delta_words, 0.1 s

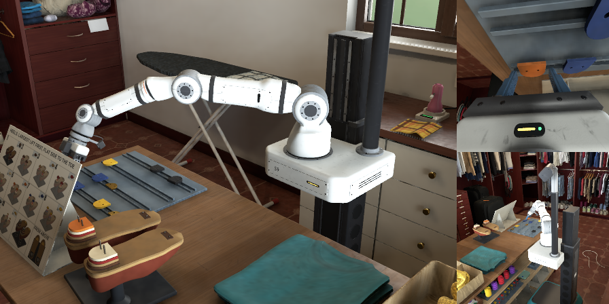R -586 773 1574, -42 82 -38, 68 0 -74, 63. Base. Camera 806, -1 41 91, 100 2 0

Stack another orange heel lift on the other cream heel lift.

R right 0 close 40
